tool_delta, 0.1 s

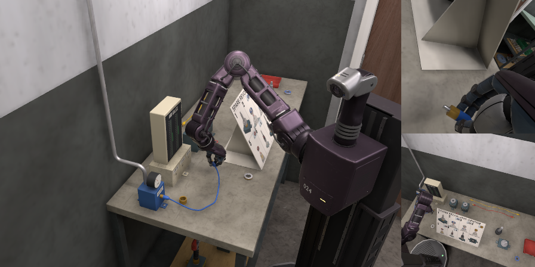R 56 804 1030, -11 99 3, 93 10 35, 8, tips 12 29 104, 21 49 105, 6 51 105, -8 35 47, -18 35 43. Base. Camera 878, 0 54 84, 100 -1 0

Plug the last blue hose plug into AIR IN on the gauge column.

R476479494505497482492t504525488i497487495m499489495r500499500l501499501 B500500500
